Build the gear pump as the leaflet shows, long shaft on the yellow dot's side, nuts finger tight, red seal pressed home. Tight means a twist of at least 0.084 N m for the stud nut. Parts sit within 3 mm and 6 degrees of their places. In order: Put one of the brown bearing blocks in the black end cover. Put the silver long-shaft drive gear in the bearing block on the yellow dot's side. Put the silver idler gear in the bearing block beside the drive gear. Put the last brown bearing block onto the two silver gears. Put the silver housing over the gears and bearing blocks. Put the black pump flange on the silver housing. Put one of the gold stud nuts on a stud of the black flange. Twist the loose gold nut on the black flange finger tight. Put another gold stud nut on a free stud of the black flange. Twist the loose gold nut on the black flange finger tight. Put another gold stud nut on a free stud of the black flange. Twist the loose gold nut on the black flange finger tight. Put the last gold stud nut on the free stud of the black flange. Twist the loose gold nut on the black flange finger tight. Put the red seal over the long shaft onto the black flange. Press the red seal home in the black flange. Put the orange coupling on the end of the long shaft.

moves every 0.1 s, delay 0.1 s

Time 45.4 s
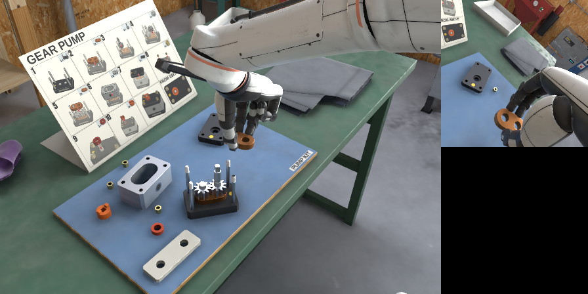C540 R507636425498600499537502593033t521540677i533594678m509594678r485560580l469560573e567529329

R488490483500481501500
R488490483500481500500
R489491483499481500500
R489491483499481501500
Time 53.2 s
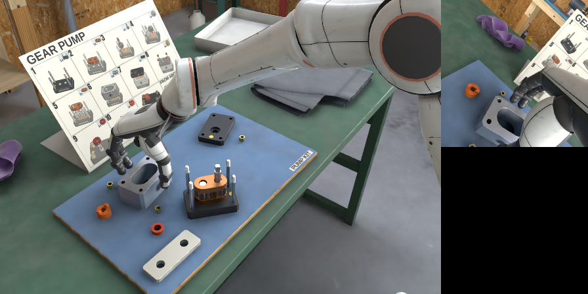C540 R458657419501600497413502549086t521513677i534620678m509620678r486557594l470556585e552539345

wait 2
Rt500504500i500495500m500495500
hold
Rt500504500i500495500m500495500
Rt500504500i500495500m500495500
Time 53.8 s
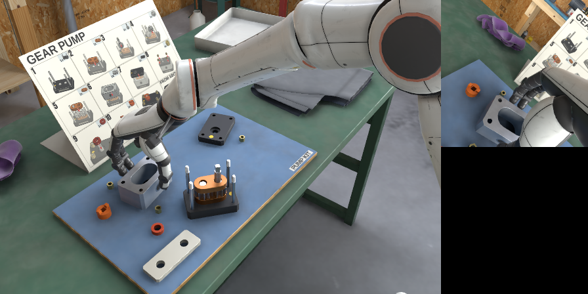C540 R458657419501600497413502549078t521516677i534615678m509616678r486557594l470556585e552539345

Rt500504500i500495500m500495500
Rt500504500i500495500m500495500
Rt500504500i500495500m500495500
Rt500504500i499500500m500499500
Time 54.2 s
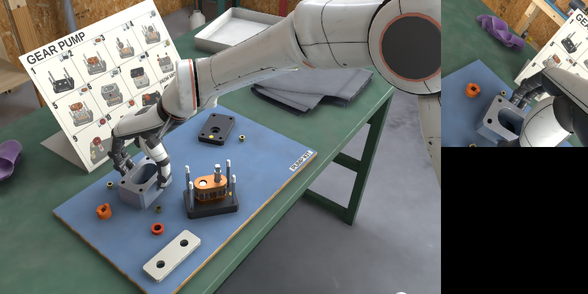C540 R458657419501600497413502549068t521521677i533610678m509610678r486557594l470556585e552539345

Rt500505499i500498500m500497499
Rt501517498i499492499m500492498r500500497l500500497
Rt502527495i499485498m500486496r500500496l501500496
Rt502530494i499484497m500484495r500500496
Rt502532494i499482497m499482496r500500496l501501496
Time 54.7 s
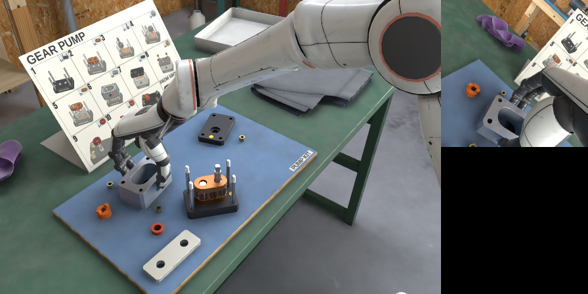C540 R458657419501600497413502549064t521523676i534609678m509609678r486557590l470556581e552539345

Rr500500496
Rr500501496l500501497
Rr500501496l500501497
hold
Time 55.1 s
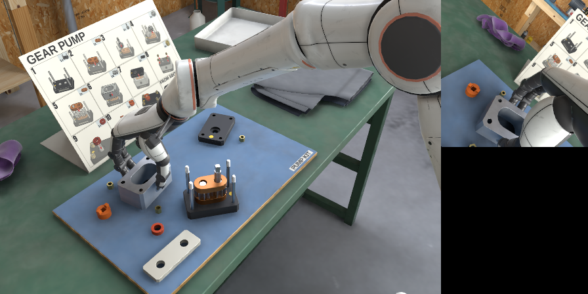C540 R458657419501600497413502550064t521523677i534608678m509608678r486558585l470557577e552539345

R501495500r500501496l500501497
R502488499
R502476499i498484497m500484495r499501497l500501497
R501464500
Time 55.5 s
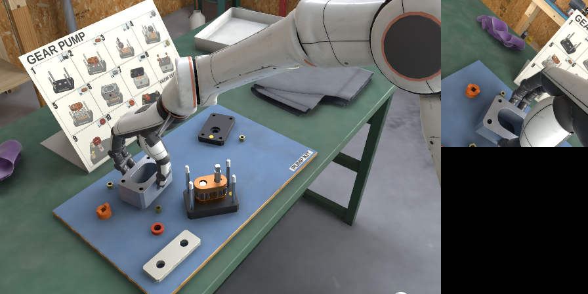C540 R458651419500600497413502549064t521523677i533608678m509608678r486559580l469559573e553538343

R501454500r499502499l500501499
R501449500
R505447500500501500500
R512450498500503499500
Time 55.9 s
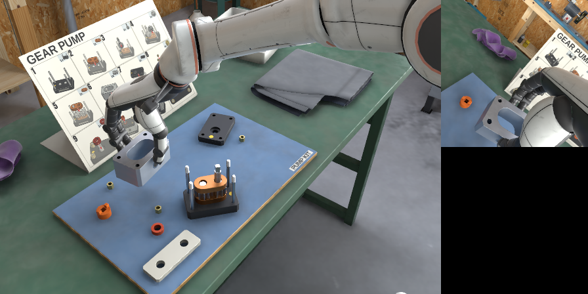C540 R460631419500600497414502551064t521523677i533608678m509608678r486560580l469560572e559534338

R520461495500508500500
R524477492500513500500
R526490491500517500500
R526495491500518499500
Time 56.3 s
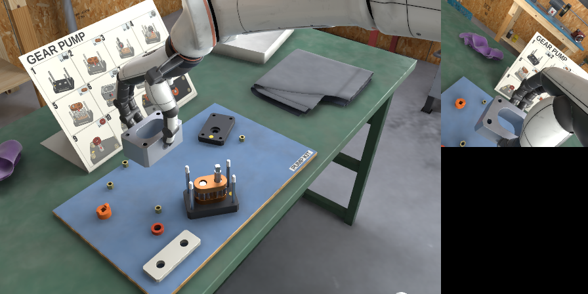C540 R470623416499600497426501568064t521523677i533608678m509608678r486560580l469560572e568529329

R526497492500517499500
R526498493500517499500
R526499493500518499500
R526498492500518498500
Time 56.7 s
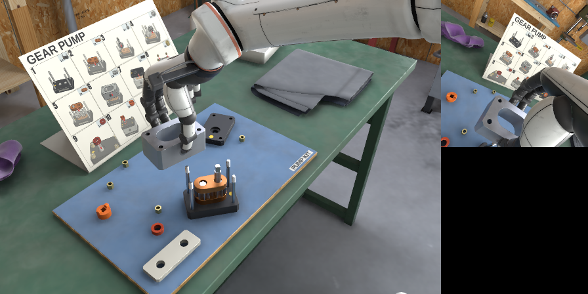C540 R480623413498600497444501583064t521523677i533608678m509608678r486560580l469560572e575527321

R526498492500517498500
R526497492500517499500
R525500492500517499500
R523505493500516499500
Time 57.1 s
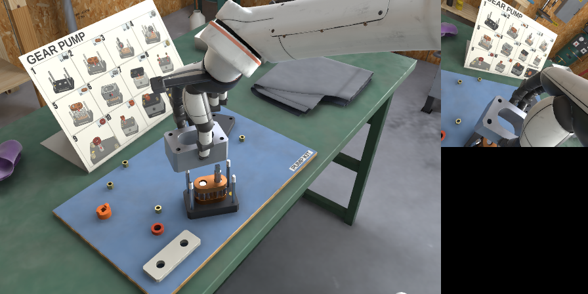C540 R492624409497600498471501596064t521523677i533608678m509608678r486560580l469560572e580525316

R517511495500512499500
R508514496
R502512498
R500505499
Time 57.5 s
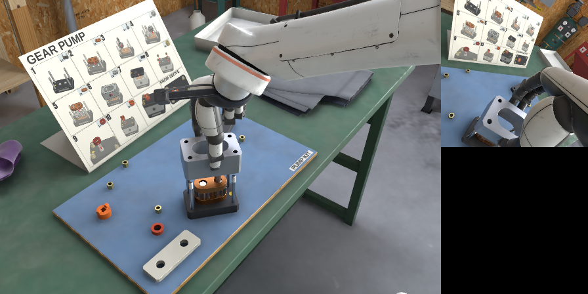C540 R495630408498600498478501598064t521523677i533608678m509608678r486560580l469560572e580525315

R500498500500500499500
hold
hold
R500500499
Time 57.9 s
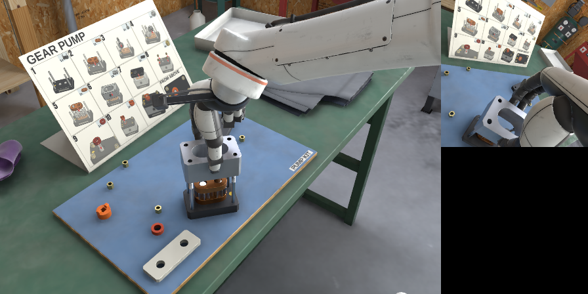C540 R495630408499600498478502598064t521523677i533608678m509608678r486560580l469560572e580526316

R500503500499500499500
R500506500
R500507500
R501504499
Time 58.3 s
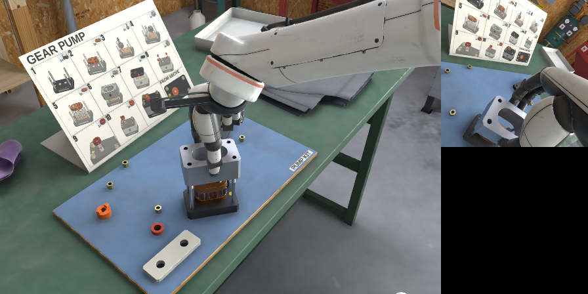C540 R494633408500600497478503598064t521523677i533608678m509608678r486560580l469560572e578526317

hold
hold
R501506499
R501516500
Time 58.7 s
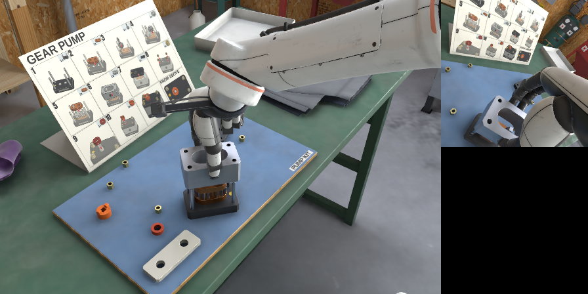C540 R494636408500600497478503598064t521523677i533608678m509608678r486560580l469560572e578526318

R501524500
R501524500
R502522499
R502519499
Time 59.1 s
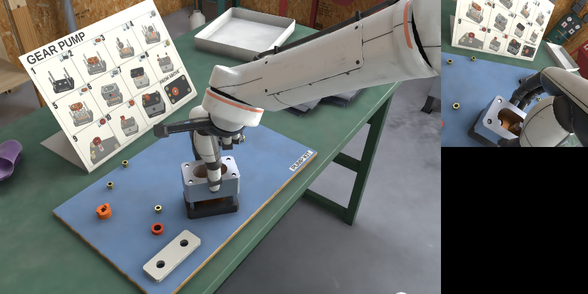C540 R494647408500600497478503598064t521523677i533608678m509608678r486560580l469560572e573527321

R501515499
R501510500
R501503500
hold
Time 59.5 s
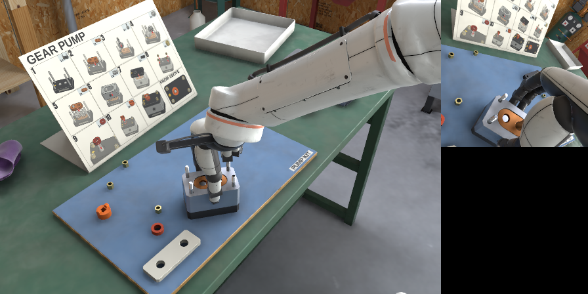C540 R494651408499600497478503598061t521524677i533606678m509606677r485560580l469560572e571527323

Rt502533493i499484497m499484496r500501499
hold
R501497500
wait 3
R501500499t501529494i499486498m499486496
Rt500513499i500494500m500494499
R501500499t500501500i500501500m501500500
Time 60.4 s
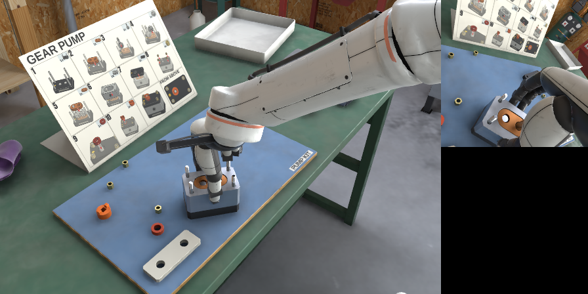C540 R494651408500600497478502598064t521522677i533607678m509607678r485561579l469560572e571527323

R501501499t500499500m500501500
Rt500499500i500501500m500501500
Rt500499500i500502500m500502500
Rt500496500i500504500m500504500r500500501l500500501
Rt500492500i500511500m500510500r500499502l500500504
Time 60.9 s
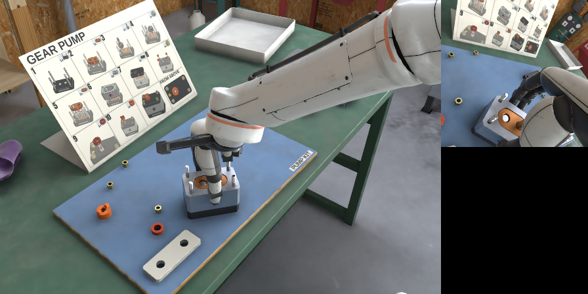C540 R494651408500600497478503598071t521519677i534611678m509611678r485561579l469560573e571527323

Ri500509500m500509500r500497509l501497507
Rt500496500r500498505l502495506
Rt500499500r500498509l501498506
Rr500499507l500499505
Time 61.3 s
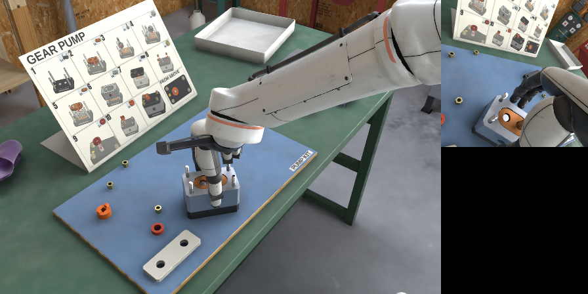C540 R494651408500600497478503598087t521512677i534620678m509620678r486558587l470556580e571527323

R501498499t500501500l500500503
R501491499l500500502
R501482500r500500501
R501470500
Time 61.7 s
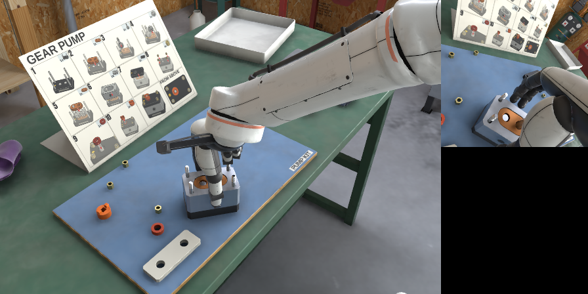C540 R494648408499600497478503598086t521513677i534620678m509620678r486557593l469556584e573527322

R501462500
R499461512500499500500
R496466527500496500500
R494479537499491500500
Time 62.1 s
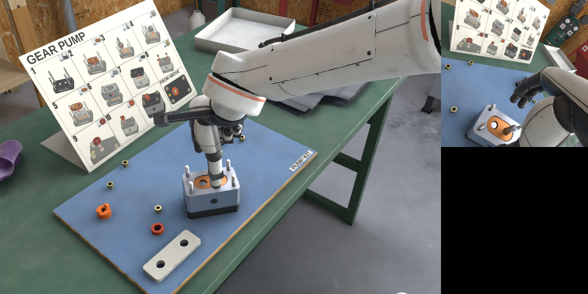C540 R494634411499600498477502597086t521513677i534620678m509620678r486557594l469556585e576526320

R494492540500485500500
R495500540500483500500
R496501538501483501500
R497502537501483502500
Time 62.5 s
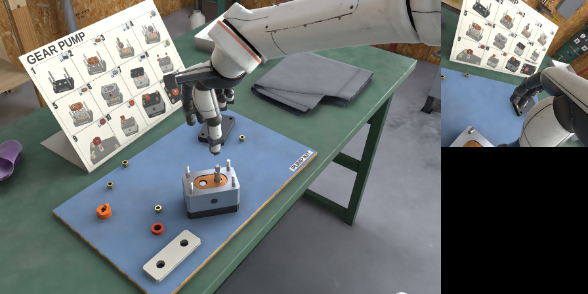C540 R491631428501600496456504590086t521513677i534620678m509620678r486557594l469556585e571528330

R498503536501484502500
R499504536501485502500
R501504535501484502500
R503504535501484501500
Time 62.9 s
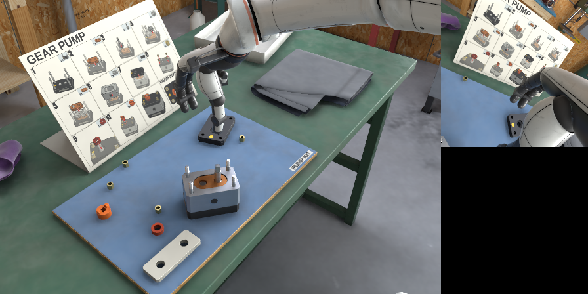C540 R490633446501600496433503574086t521513677i534620678m509620678r486557594l469556585e566533342

R504505536501484501500
R506507537501483502500
R510508536500482502500
R512510534500483502500
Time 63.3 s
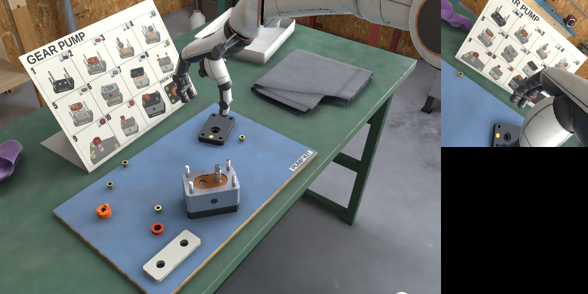C540 R492635460501600497418503557086t521513677i534620678m509620678r486557594l469556585e564542358

R515515531500483501500
R514523525500484501500
R510531515500489501500
R506535505500494501500
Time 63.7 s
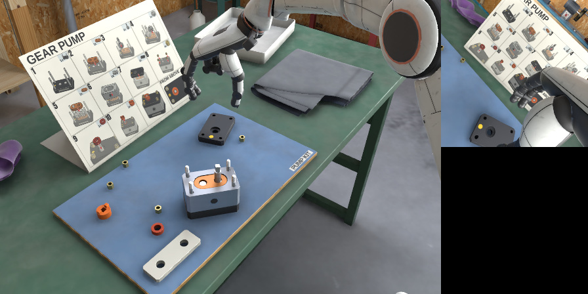C540 R497643473501600497406502535086t521513677i534620678m509620678r486557594l469556585e564554373

R502531499
R500523497
R499511497501500500500
hold
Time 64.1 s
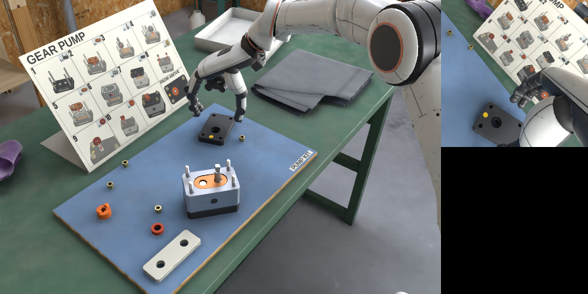C540 R498655473501600497405502531086t521513677i534620678m509620678r486557594l469556585e563557376

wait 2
R500499499
hold
R499499498
hold
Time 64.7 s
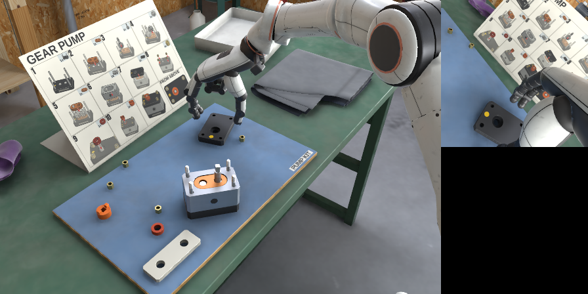C540 R497655473501600498405502531086t521513677i534620678m509620678r486557594l469556585e563557375

hold
hold
R501505499
R502512499
R501516499
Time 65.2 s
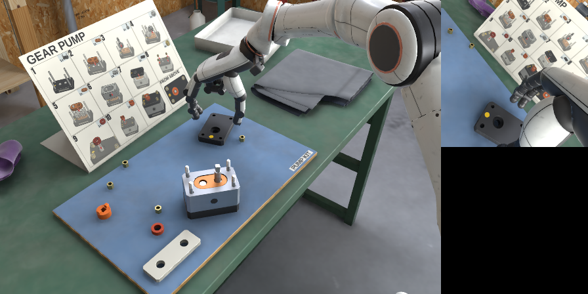C540 R498657473501600498405502531086t521513677i534620678m509620678r486557594l469556585e563558376

R500515499
R500512499
R500508499
R500504499
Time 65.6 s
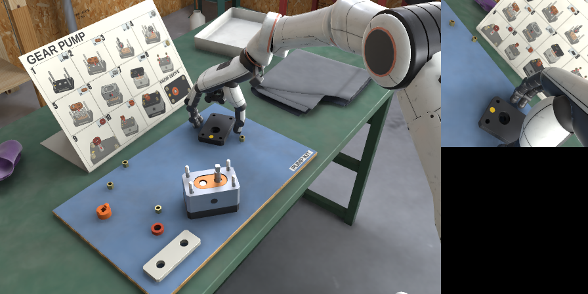C540 R498664473501600497405502531086t521513677i534620678m509620678r486557594l469556585e562560378

hold
hold
Rt500503500i500495500m500495500
hold
Ri500495500m500495500
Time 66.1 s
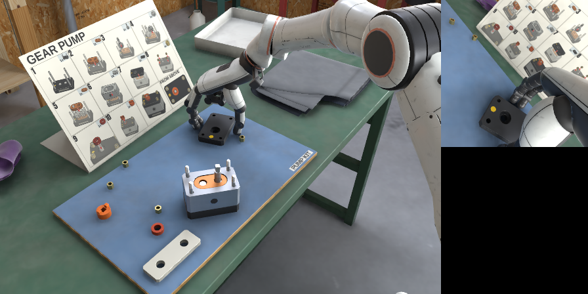C540 R497664473501600498405502531084t521513677i534617678m509619678r486557594l469556585e562560378

Rt500504500i500495500m500495500
Ri500495500m500495500
Ri500495500m500495500
Rt500504500i500495500m500494500
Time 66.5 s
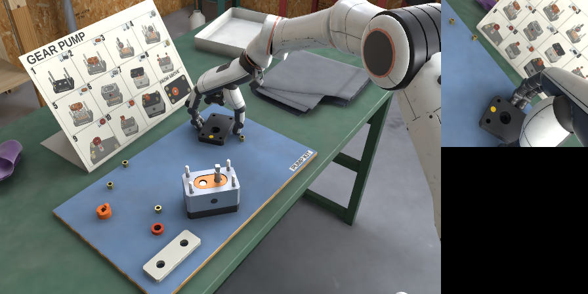C540 R497664473501600498405502531077t521514677i533611678m509614678r486557594l469556585e562560377

Ri500499500
Rt500505500i500501500m500494500
Rm500494500
Rt500505500m500499500
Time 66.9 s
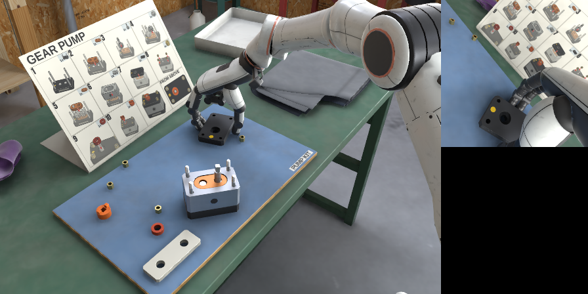C540 R497664473501600498405501531072t521517677i534611678m509610679r486557594l469556585e562560377

R502501498t500505500
Rt500505500
Rt500505500
Rt500505500
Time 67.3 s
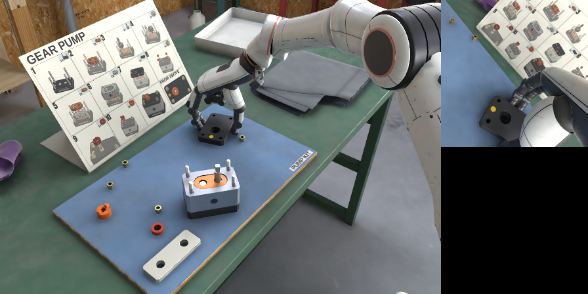C540 R498664473501600498405502531069t521521677i534612678m509611679r486557594l469556585e562560377

Rt500506500
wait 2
Rt500506499
Rt501512498i500494499m500493498r500500499l501500499
Rt502523496i499488499m499488497r500500496l501501496
Rt503532493i499484497m499483495
Rr500500496l501501496
Rt503532493i498484497m500483496r500500496l501501497
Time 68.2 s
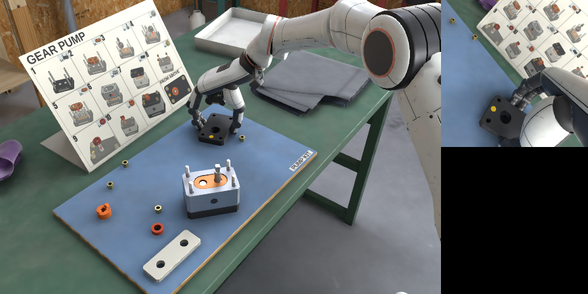C540 R498664473501600498405502531064t521525676i534610678m509610678r486557589l470557580e562560377

Rr500501496l501501497
R500496499r500501496l500501497
R500488499
R501476496500502501500i499484498m499483496r500501496l500501497
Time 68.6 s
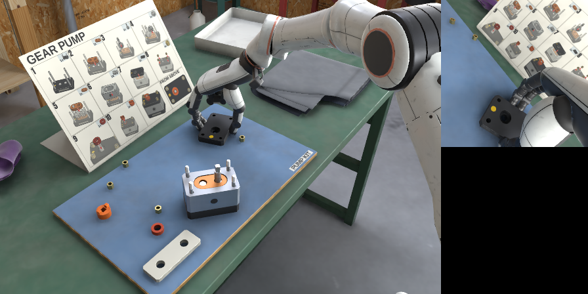C540 R498663473502600497405502531064t521524677i533610678m509610678r486558584l470558576e562560377

R502463492501505501500
R504460488501509500500t502532493r500501497l500501497
R504470487500514500500r499502498
R504481488500518500500
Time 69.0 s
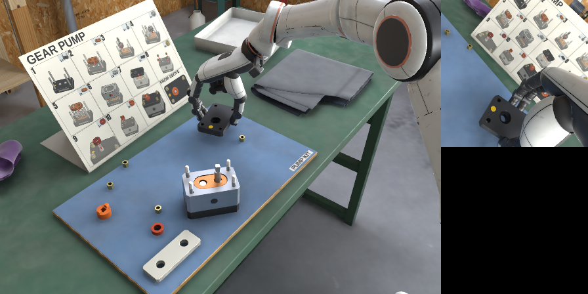C540 R499651470500600498409501541064t521524677i534610678m509609678r486559581l469559573e565549368

R504488489500519499500
R503489489500519499500
R502490490500519500500
R502491490500519500500
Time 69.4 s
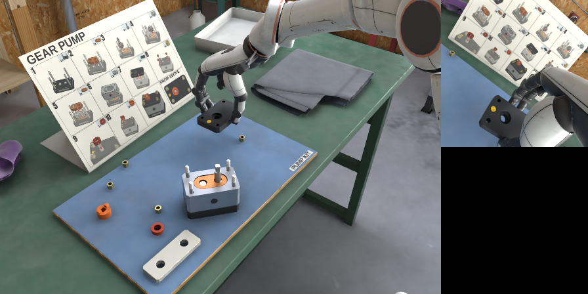C540 R500647465499600497427501568064t521524677i534610678m509609678r485560580l469560573e566542359

R503491490501519499500
R503491491501518498500
R503491491500517499500
R503492492500517499500
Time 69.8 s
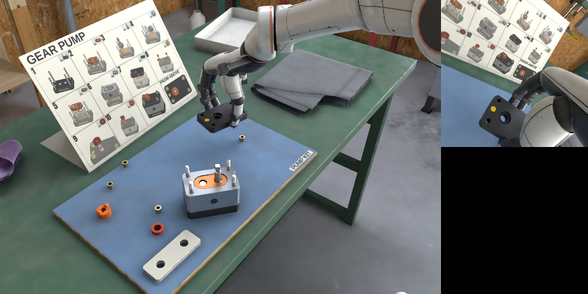C540 R502645461499600497446502584064t521524677i534610678m509609678r485560580l469560573e566537351

R503492492500517499500
R503491492501517499500
R503492491501518498500
R503491491500518498500
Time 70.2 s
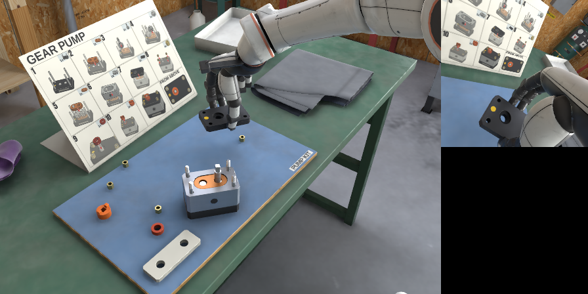C540 R503643457497600497471502596064t521524677i534610678m509609678r485560580l469560573e565535346

R503491492500519499500
R504491492501519499500
R503491492501519498500
R502491492500519498500
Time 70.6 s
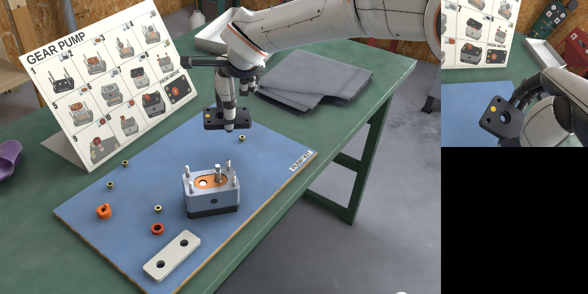C540 R504641453497600498503502600064t521524677i534610678m509609678r485560580l469560573e563534343

R502491491500519499500
R502492491500519499500t501532493r500501499
R501492490500519499500
R501493490499519499500
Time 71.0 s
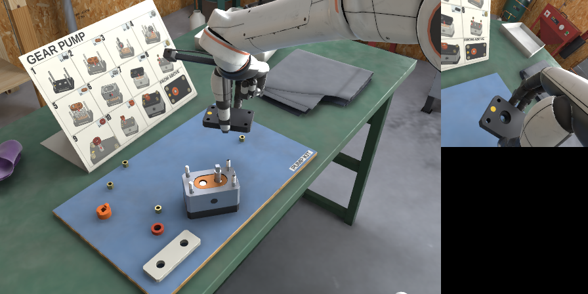C540 R505639450497600499528502596064t521524677i534610678m509610678r486561580l469560573e560535342

R502493490499519499500
R502493491499519499500
R501492491500519499500
R501493491500519499500
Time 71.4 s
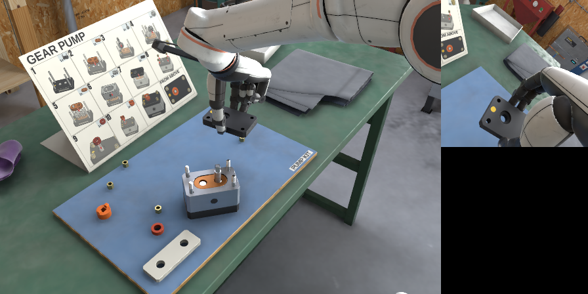C540 R505637445496600500557502582064t520524677i534610678m509610678r486561580l469560572e556537343

R501494490499519499500
R501494491499519499500
R500494491499520499500
R499494490499519499500
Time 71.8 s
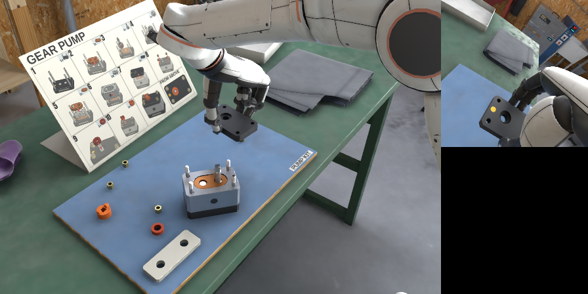C540 R505636441496600501579502562064t520524677i534610678m509610678r486561580l469560572e552540346

R499494489499519499500
R500494489499519499500
R500494489499519499500
R499495489499519500500
